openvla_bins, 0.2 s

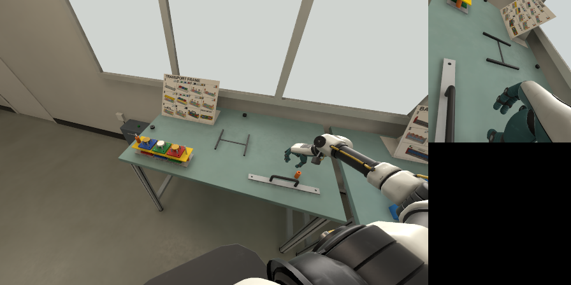R 388 99 797, 1 70 71, -63 -55 55, 34, tips 15 22 124, 24 71 125, 6 71 125, -10 40 66, -21 40 59. Base. Head -22 45. Camera 1558, 0 -71 -71

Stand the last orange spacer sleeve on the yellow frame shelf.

152 146 134 127 125 124 90 128 128 128 128 128 128 128 128 128 128 128 128 128 128 128 128 128 128 128 128
